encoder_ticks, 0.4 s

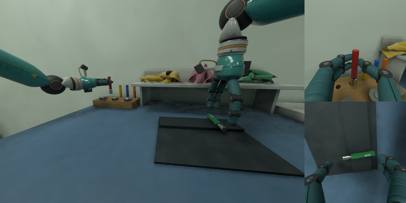R joints 109 40 -77 84 -86 88 -124, 527 -30 914, 0 0 -100, 98 21 0, 111, tips 0 -64 146, 12 64 146, -12 64 147. L joints 47 98 -59 95 -81 -35 -91, 620 498 977, 99 -16 0, -16 -99 3, 8, tips 0 13 144, 12 -13 146, -12 -13 146. Torso joints 427. Base. Head 24 14. Camera 188 38 1011, 88 40 -25, 41 -91 0
3289,2498,1175,3007,1071,3048,641,111,0,-64,146,12,64,146,-12,64,147,2585,3160,1372,3128,1129,1654,1014,8,0,13,144,12,-13,146,-12,-13,146,427,0,0,2048,2322,2210

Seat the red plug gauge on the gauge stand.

3281,2486,1170,2984,1063,3040,626,111,0,-64,146,12,64,146,-12,64,147,2602,3107,1375,3086,1152,1680,959,0,0,-10,133,12,7,137,-12,6,137,428,0,0,2048,2322,2210
